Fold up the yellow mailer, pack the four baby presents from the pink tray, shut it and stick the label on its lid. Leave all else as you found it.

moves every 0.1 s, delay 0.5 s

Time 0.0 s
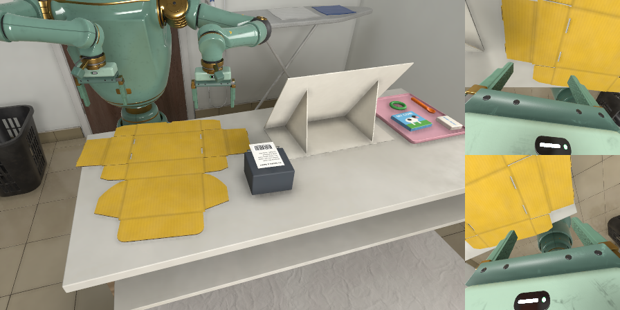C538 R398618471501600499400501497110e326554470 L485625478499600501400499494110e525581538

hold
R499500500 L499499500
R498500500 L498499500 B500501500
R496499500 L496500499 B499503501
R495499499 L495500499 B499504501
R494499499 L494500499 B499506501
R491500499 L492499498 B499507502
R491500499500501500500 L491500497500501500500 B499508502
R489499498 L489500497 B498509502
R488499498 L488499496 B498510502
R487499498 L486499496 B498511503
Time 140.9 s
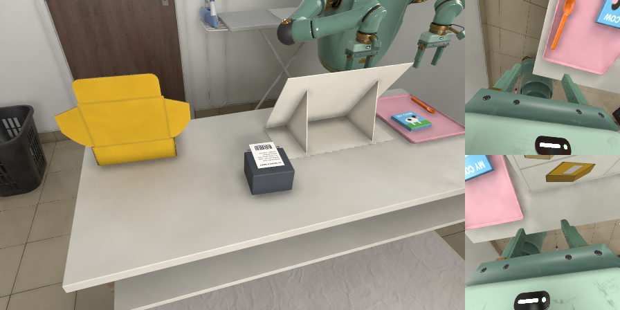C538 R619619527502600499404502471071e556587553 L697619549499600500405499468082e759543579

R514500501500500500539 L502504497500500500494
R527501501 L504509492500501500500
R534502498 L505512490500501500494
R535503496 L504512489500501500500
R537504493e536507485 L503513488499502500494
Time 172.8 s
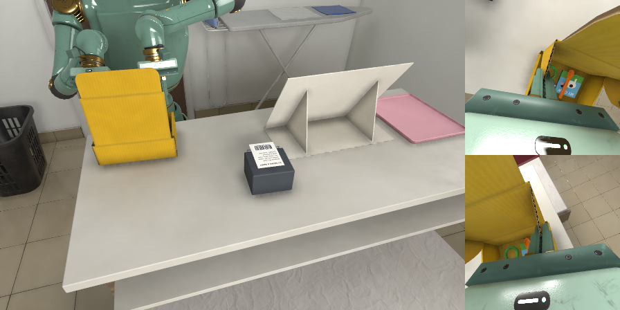C538 R396613449507563423400503494002e341623513 L448612458510592463405498469002e501549518

R498511510484501497500 L499510510484500497500e496504497
R498511509485500497500 L499510509485499497500e493506495
R498511509486500498500 L499509508486499497500
R498513508488500498500 L499511506488500497500e494520494
R499517506490500498500 L500515505489500497500e498530495
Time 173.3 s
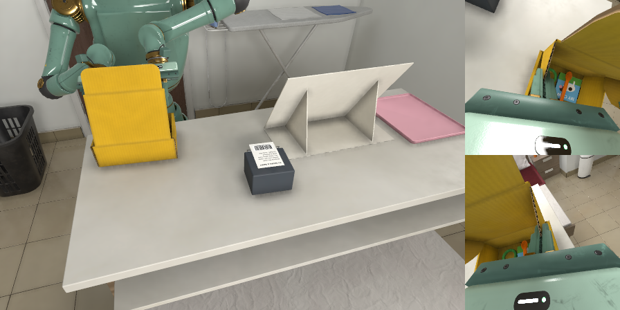C538 R395618455509539408400506492002e326625519 L447617463514578438405494470002e503551519

R499521505491499498500 L500519504490499498500e500537496
R499524505493498498500 L499523505492499499500e501541498
R498523505494498498500 L499523505494500500500e503540501
R498519504497499499500 L499518504497500501500e503529503
R497517503
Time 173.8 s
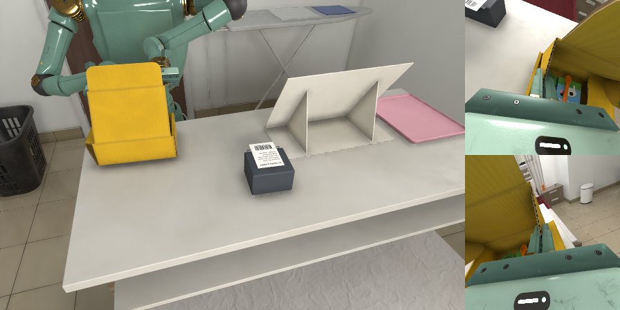C538 R394620458509510401401508492003e319625524 L447619467518556419404491473003e501558517

hold
hold
hold
R497508501502499500500 L500505502502500501500e505508503
R498501501500500500500 L502498501501500500500e509511506
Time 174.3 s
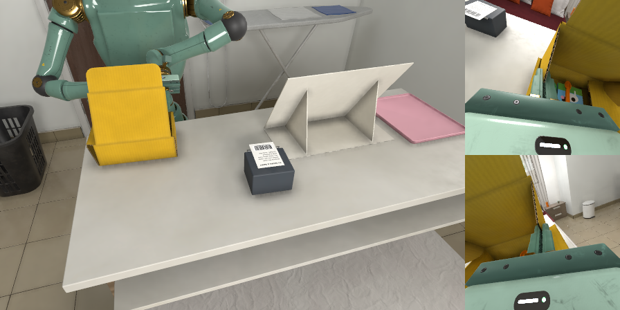C538 R395624459510495401401509490002e318627526 L446623468520543412404491473003e501572517

R499499500502500500500 L502496499502500501500e509508506
R500499500503500500500 L502495497502499502500e507503505
R499497499505499501500 L502494496504499502500e506500504
R500496497507499501500 L502493494506499502500e506496503
R501494495509499501500 L501492493508500503500
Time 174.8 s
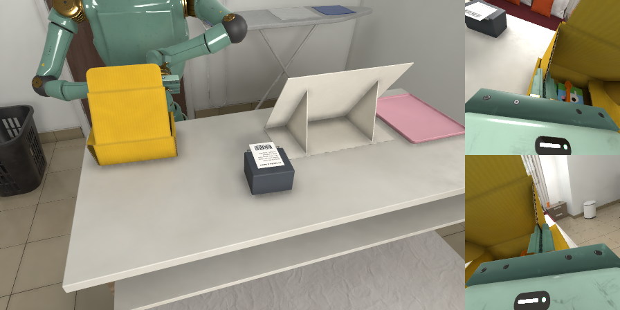C538 R394624460510495401401509490003e318627526 L446623469520543412404492474003e502575517

R501492494511500501500 L501490493510500503500
R502492493512500501500 L501489493511500503500
R502492492513500501500 L501489492511500504500
R501492492513500501500 L501489492512500504500
R501492492513500501500e514497490 L501489492512500504500
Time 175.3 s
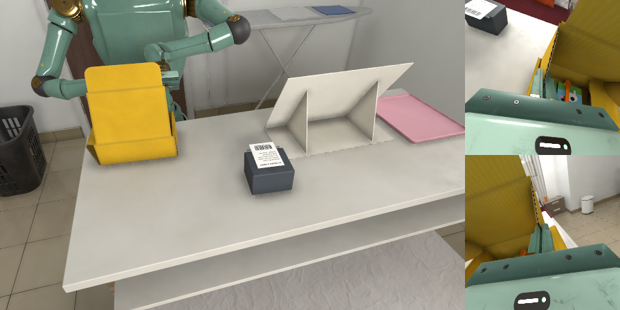C538 R394621458510507401401507491002e319626524 L447620467520554418404493472002e505573519

R501492491514501502500e517497488 L501491492512500504500
R502493490513501502500 L501492491512500505500
R502493490512500501500 L501492491511500505500
R502494491511500501500 L501492492510500504500
R501495493509501501500 L500494493508499504500
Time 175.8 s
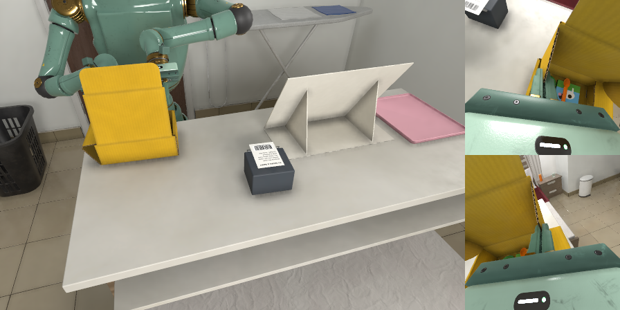C538 R395616454509531405400505492002e325625519 L448615462518572434405497470002e506565519

R501496494508501501500 L500496494507499504500
R501497495505500500500 L499497496504500503500
R500498498503500500500 L499497498502500502500
R500499500 L499498500500500503500
hold
